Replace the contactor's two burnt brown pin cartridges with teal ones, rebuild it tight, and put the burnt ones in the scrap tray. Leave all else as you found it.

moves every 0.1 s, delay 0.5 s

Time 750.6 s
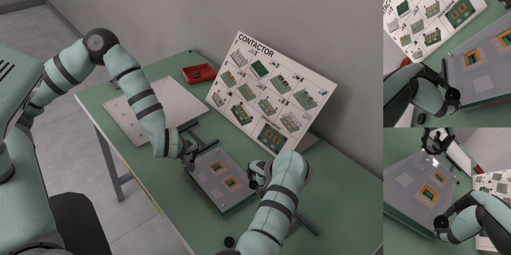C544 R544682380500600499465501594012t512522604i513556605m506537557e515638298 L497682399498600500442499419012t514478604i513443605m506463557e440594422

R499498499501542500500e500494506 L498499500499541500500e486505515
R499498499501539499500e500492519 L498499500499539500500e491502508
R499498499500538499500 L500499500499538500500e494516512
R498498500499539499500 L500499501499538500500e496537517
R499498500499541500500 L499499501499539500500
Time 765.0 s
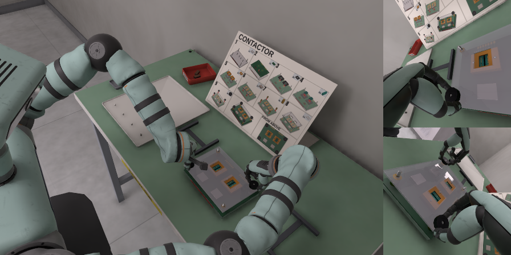C544 R544682380500600499434501575012t513522604i512557605m505537561e513638309 L497682399499600500475499403013t513479604i513444605m505464560e443593413

R499498499500537500500 L498498500500536500500
R499498499501538500500t503513496m500500498 L498498500499538500500t499493499i502508498
R499498499501538499500 L499499500499538500500t499492498i502510497m500499498
R499498499501538499500 L499499500500538500500t499491498i502512497
R499498499501538500500t503514496m500501498 L498499500500538500500t499489497i502513496
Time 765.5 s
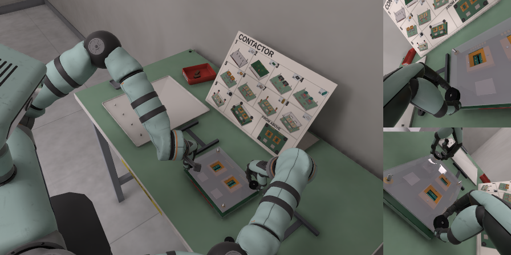C544 R544682379500600499450501587011t511523604i513557605m505537557e514639302 L497682399499600500456500410012t514479604i513444605m505463556e441593418

R499498499500538500500e500491500 L498499500499538500500t499488497i502514496e481513527
R499498499500538500500e500487508 L498498500499538500500t499488496i502515495e483509520
R499498499501538500500e499489507 L498499499499538500500e487505514
R498498499500538499500e500490519 L498499499499537500500e492503508
R498498500500537499500 L499498499499536500500e494514511
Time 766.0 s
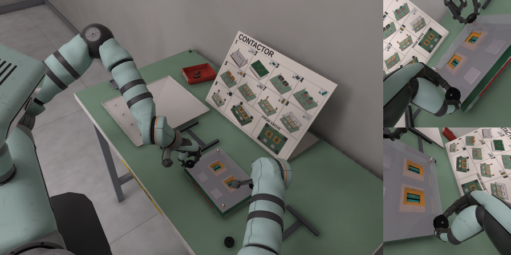C544 R544682379500600499526501596011t512523604i514556606m505537554e515631287 L497682399499600501405499469012t514477604i513444605m505463553e430601441

R498498500500537500500t505514496 L499498499499536500500e495534517
R498498500500538500500 L499499499499538500500
R499498500500538500500 L499499499499539500500t496488497
R499498499500538500500 L498499499499539499500
R498498499500531500500t508514497i501486496 L498499499499531499500t494488497
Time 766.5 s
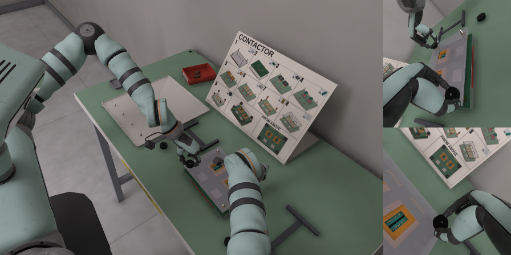C544 R544682379500600500583500555011t511523604i514556605m505538553e515625294 L497682399499600502408498539011t515476604i512443605m505462553e423604448

R498498500500518500500 L498499499500518500500
R498498500500509500500t510515496i500487496 L498499499500509500500
R498498498500496500500 L498498499500496500500t493488496
hold
hold
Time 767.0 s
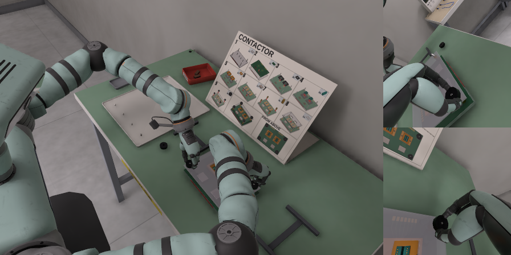C544 R544682379500600501599500488011t509522604i514555605m505538553e513621309 L497682399500600500454500589011t517476604i512443605m505462553e424624452

hold
hold
Rt509518495i502485495 Lt494486495i504518494
R499498500500501500500t508519494i502483494 Lt494485495i504520494
R499498500500503500500 L500499500500502499500t494484495
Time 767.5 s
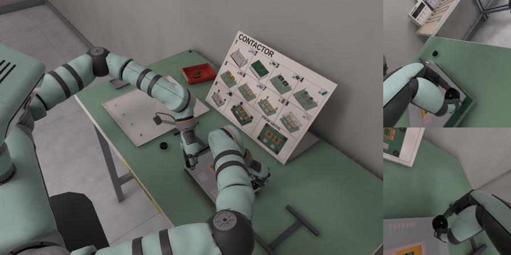C544 R544682379500600501599500483012t511522604i513555605m505538553e513621310 L496682398500600500459500591012t515477604i512443605m505462553e424625452

R498498500500504500500t509519494 L501499500500504499500i501518494
R499498499500505500500 L501498501500505500500
R499499499500505500500 L501499501500505500500i501517494
R499498500500505500500 L501499500500505500500
R499498500500505500500 L500499500501505500500
R499499500500505500500 L500499500500504500500
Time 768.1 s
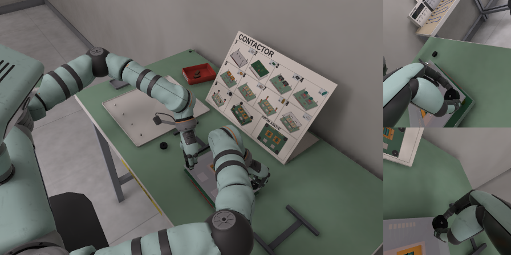C544 R544682379500600501598500481011t511523604i512555605m505538552e513621310 L496682398501600500461500592011t514477604i515445605m505462553e424625452

R499498500500505500500 L501499500500504499500
R499498500500504500500
hold
L501499500500501500500
hold
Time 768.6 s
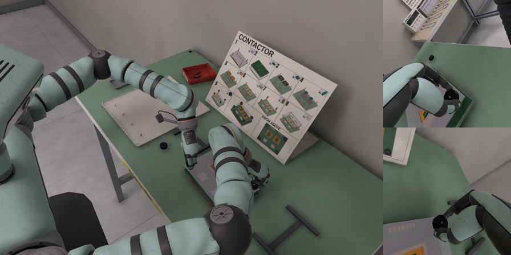C544 R544682379500600501596500473011t512523604i512556605m505538552e512621312 L496682398500600500469500595011t514477604i514446605m505462553e426627451

hold
L500499500500501500500
R499498500500502500500 L500499500501503500500
R499498500500503500500 L500499500501504500500
R499498500500503500500 L500498500500505500500
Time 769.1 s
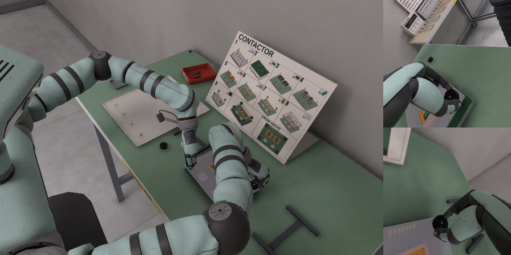C544 R544682379500600501595500469011t512523604i512556605m505538552e512621314 L496682398501600500472501596011t515477604i514446605m505462553e426628451

R499498500500504500500 L500499500500506499500
R499498500500504500500 L500499500500506499500
R499498500500503500500 L500498500500505500500
R499498499500503500500 L500498500500505500500
R499498499500503500500 L500499500500504500500
R499498500500503500500 L501499500500503500500
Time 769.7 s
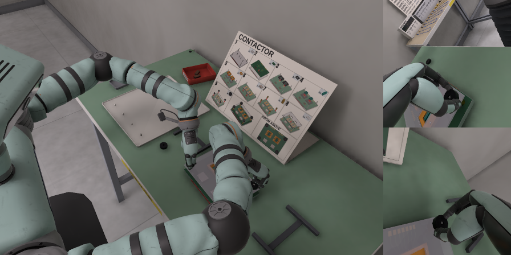C544 R544682379500600501594500466011t512523604i512556605m505538552e511620315 L496682398500600500478500598010t515477604i514446605m505462553e427628450

hold
hold
hold
hold
Lt492484494
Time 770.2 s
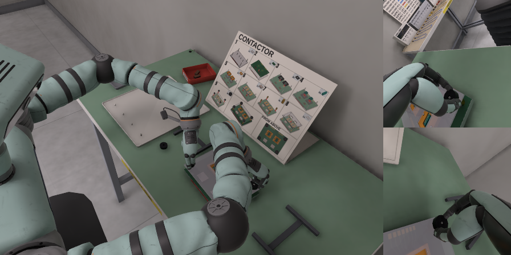C544 R544682379500600501592500462012t512523604i512556605m505538552e511620316 L496682398500600499486501599010t515477604i514446605m505462553e428629449

hold
hold
L499499500500500500500
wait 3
Lt495491497i501510497
Lt499498500i500502500
Lt500501500i500499500
Lt500501500i501499500
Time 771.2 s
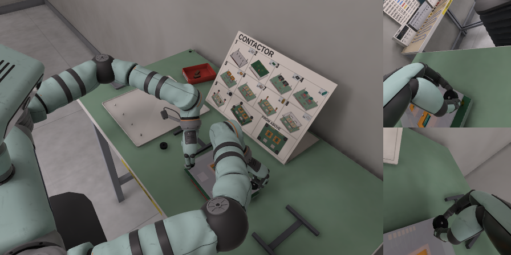C544 R544682379500600501592500461012t512523604i512556605m505538552e511620316 L496682399500600499487501599011t515477604i514445605m505462553e428629449

Lt499502500i500499500
Rt510519494 Lt498503500i500498500
Lt498506500i500494500m500501503
L499498499t497507500i499493500m500501506
Lt498505500i499495500m500501506
Lt499502500m500500505
L499499500500497500500m500500504
L500498500501488500500
L500498500501477500500
L500499500500467500500
